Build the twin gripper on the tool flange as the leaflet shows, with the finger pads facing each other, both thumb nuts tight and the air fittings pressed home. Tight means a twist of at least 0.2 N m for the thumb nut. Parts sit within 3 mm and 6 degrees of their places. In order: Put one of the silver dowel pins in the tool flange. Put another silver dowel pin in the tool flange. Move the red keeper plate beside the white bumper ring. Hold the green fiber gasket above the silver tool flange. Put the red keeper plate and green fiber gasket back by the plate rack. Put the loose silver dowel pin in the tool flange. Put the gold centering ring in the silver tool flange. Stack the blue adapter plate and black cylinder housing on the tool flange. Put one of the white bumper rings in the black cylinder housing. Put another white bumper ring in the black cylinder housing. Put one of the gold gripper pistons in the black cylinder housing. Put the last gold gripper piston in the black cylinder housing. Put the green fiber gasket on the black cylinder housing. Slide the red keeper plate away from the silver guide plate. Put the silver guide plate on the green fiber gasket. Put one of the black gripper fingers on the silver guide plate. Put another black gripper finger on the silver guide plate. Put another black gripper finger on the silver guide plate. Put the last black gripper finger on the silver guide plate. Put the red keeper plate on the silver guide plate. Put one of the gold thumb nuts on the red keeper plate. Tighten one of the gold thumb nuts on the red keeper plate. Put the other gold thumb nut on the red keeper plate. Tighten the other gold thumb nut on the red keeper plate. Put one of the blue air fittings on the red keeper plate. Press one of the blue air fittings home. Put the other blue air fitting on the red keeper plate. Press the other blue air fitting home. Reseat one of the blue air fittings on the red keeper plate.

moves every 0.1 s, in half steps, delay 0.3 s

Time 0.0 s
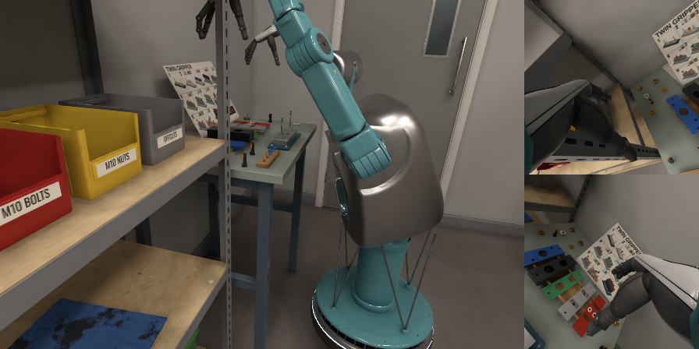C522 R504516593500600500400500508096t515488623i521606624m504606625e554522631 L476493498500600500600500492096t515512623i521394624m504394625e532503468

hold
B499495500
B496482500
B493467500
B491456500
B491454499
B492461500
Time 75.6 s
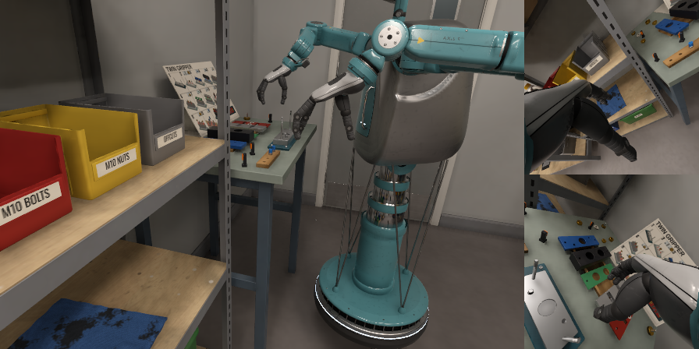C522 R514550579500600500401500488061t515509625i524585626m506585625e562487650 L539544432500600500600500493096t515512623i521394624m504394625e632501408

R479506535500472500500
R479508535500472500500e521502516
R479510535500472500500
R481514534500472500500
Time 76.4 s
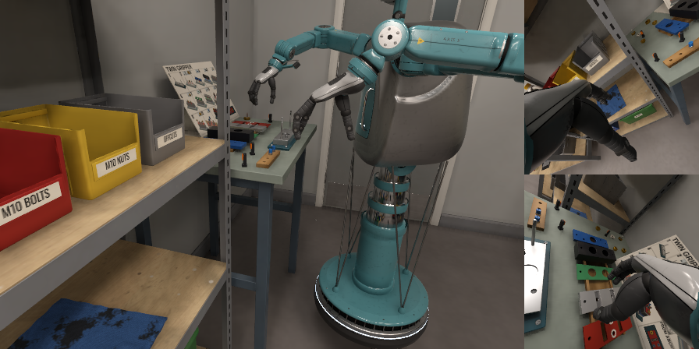C522 R504554595500600500416500446062t515508625i524585626m506585625e573491661 L539544432500600500600500493096t515512623i521394624m504394625e632501408

R483518530500472500500
R483518530500472500500
R483518530500470500500
R483518530501470502500
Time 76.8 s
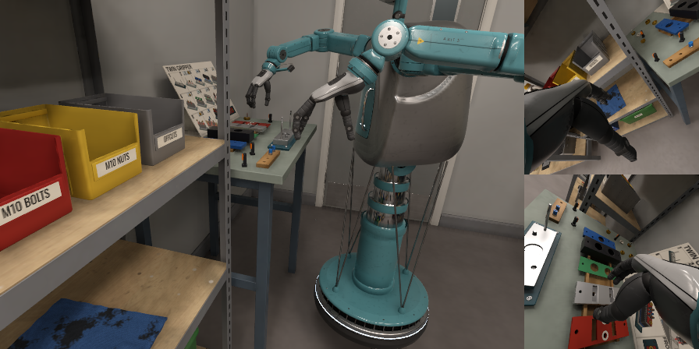C522 R501558600500600500428500431062t515508625i524586626m506585625e573494661 L539544432500600500600500493096t515512623i521394624m504394625e632501408

R483518530501472502500
R483518528502472499500e480514485
R483518528502472499500
R483518528500472500500
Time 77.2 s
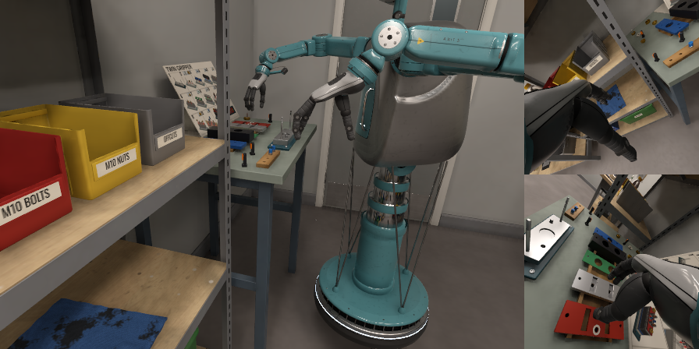C522 R497562607500600500444500417062t515508625i524586626m506585625e571500660 L539544432500600500600500493096t515512623i521394624m504394625e632501408

R483518530501472502500
R488524521501480502500
R494530512500488500500
R498532505
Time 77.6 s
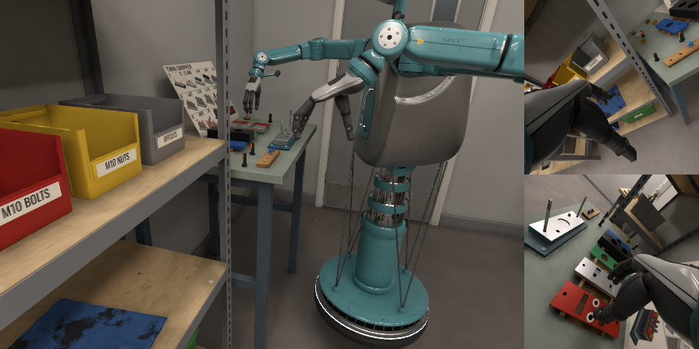C522 R494565613500600500463500407062t515508625i524586626m506585625e566504657 L539544432500600500600500493096t515512623i521394624m504394625e632502408

R498532501
R500526500
R500518500
R500510500
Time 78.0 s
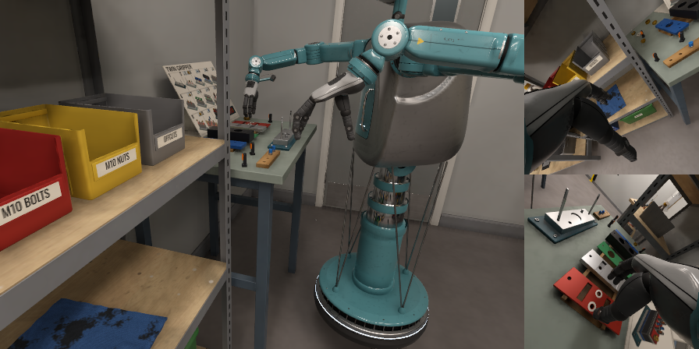C522 R492571616500600499473499404062t515508625i524586626m506585625e563508654 L539544432500600500600500493096t515512623i521394624m504394625e632502408

hold
hold
R500504500t500502500i500498500m500498500
R500508500t500503500i500499500
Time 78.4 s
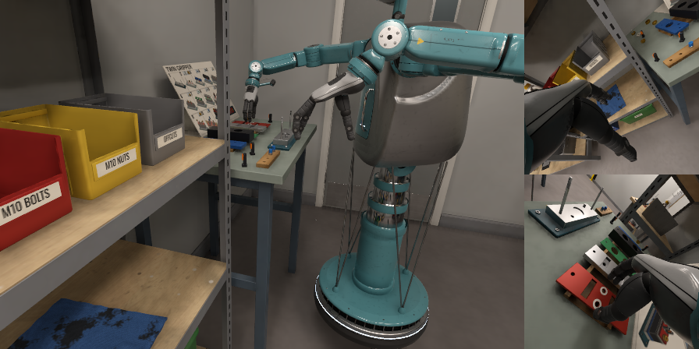C522 R492576617500600500473500404062t515508625i524586626m506585625e563510653 L539544432500600500600500493096t515512623i521394624m504394625e632502408

R500510500t500510500i500496500m500495500e498498496
R500510500t500502500i500499500m500499500
R500510500t500499500
R500512500
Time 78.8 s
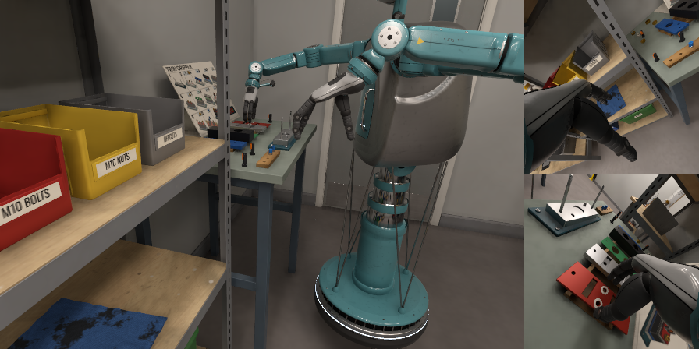C522 R492577617500600500473500404059t515510625i524584626m506584625e562511653 L539544432500600500600500493096t515512623i521394624m504394625e632502408

R501510502
R501510502
R500510500
R499510498
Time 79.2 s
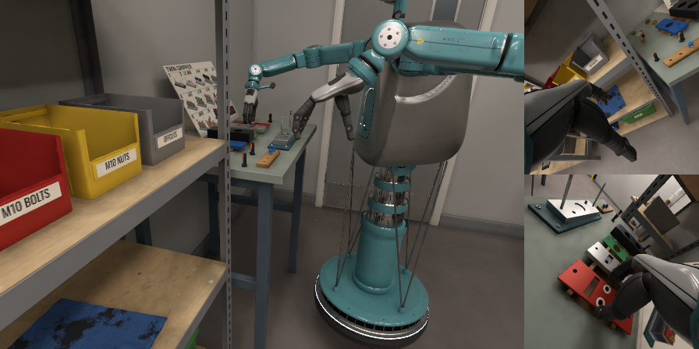C522 R492579616500600500473500404057t515511625i524583626m506583625e562511652 L539544432500600500600500493096t515512623i521394624m504394625e632501408

hold
hold
Ri500495500m500495501
Rm500495500
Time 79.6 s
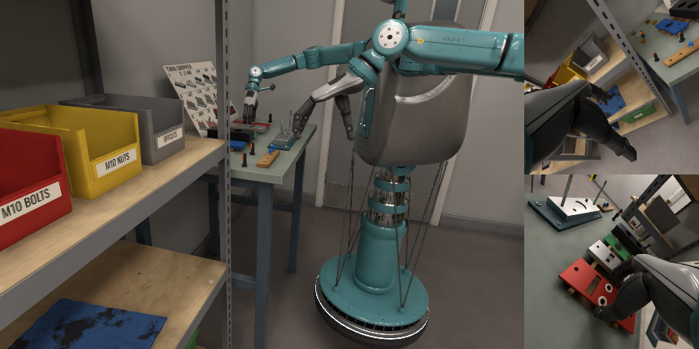C522 R492581617499600499473499404057t515511625i524583626m506583625e562512652 L539544432500600500600500493096t515512623i521394624m504394625e632501408

Rm500495500
Ri500495500m500500499
Ri500495500m500501500
Rt500504500i500498500m500498500
Rt501515499i499495499m500493499
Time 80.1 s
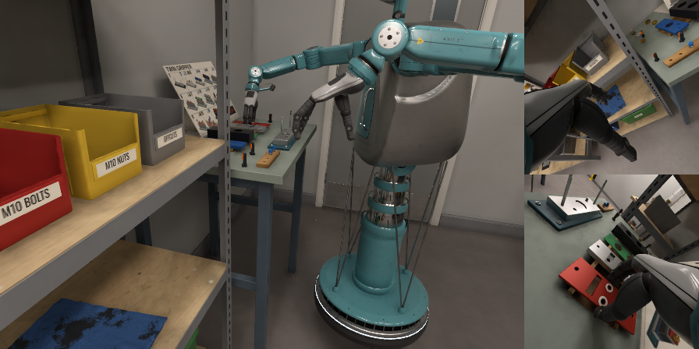C522 R492581616500600499473499404054t515510625i524579626m506579625e562512652 L539544432500600500600500493096t515512623i521394624m504394625e632501408

Rt501525496i499490498m500488497
Rt502528495i499488498m500488497
R500498500t502529495i499486498m499486497
R500496500t502528495
R500494500
